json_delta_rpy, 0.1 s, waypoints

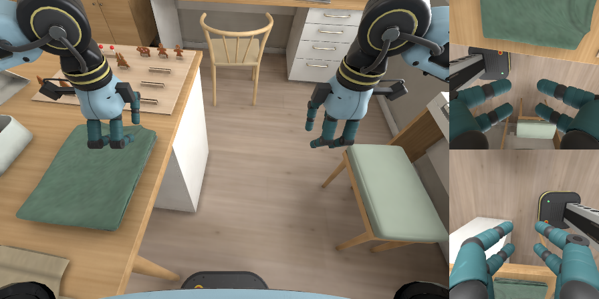R 398 -200 242, 0 1 -100, -100 0 0, 29, tips 19 -23 131, 19 23 131, -19 22 131, -19 -22 131. L 395 202 245, 0 0 -100, 100 0 0, 29, tips 19 22 109, 19 -23 109, -19 -22 109, -19 22 109. Base. Head 0 55. Camera 123 1 579, 57 0 -82, 0 -100 0

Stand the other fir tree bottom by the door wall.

{"right": {"position": {"x": 0.3, "y": -0.1, "z": -0.2}, "rotation": {"roll": -0.2, "pitch": -0.1, "yaw": -0.2}, "grip": 0.27, "index": {"index_x": 0.0, "index_y": 0.3, "index_z": 0.6}, "middle": {"middle_x": 0.0, "middle_y": 0.0, "middle_z": -0.1}, "ring": {"ring_x": 0.0, "ring_y": -0.2, "ring_z": 0.0}}, "left": {"position": {"x": 0.1, "y": 0.1, "z": -0.2}, "rotation": {"roll": 0.0, "pitch": 0.0, "yaw": -0.3}, "grip": 0.25, "thumb": {"thumb_x": 0.0, "thumb_y": -0.3, "thumb_z": -0.1}, "index": {"index_x": 0.0, "index_y": 0.9, "index_z": -0.2}, "middle": {"middle_x": 0.0, "middle_y": 0.3, "middle_z": -0.1}, "ring": {"ring_x": 0.0, "ring_y": -0.3, "ring_z": -0.1}}, "base": {"forward": 58.2, "left": -29.3, "turn_left": 3.0}, "head": {"pan": 0.7, "tilt": 0.0}}
